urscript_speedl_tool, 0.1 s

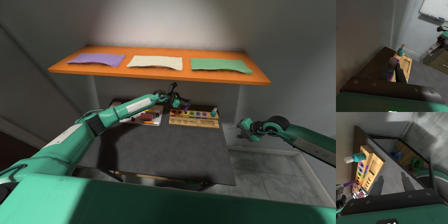R 385 574 344, -31 87 38, 54 50 -68, 50. L 136 522 541, 90 41 17, 21 -7 -97, 19. Base. Head 6 49. Camera 668, 0 75 66, 100 0 0

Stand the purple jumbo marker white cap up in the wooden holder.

speedl(in_tool([0.002, 0.002, 0.000, 0.00, 0.00, 0.00]), a=5) # right
rq_move(138) # right
speedl(in_tool([0.058, 0.054, 0.155, -0.37, 0.50, 0.23]), a=5) # left
rq_move(228) # left
set_base([0.000, 0.000, 0.00])
set_head([0.00, 0.00])
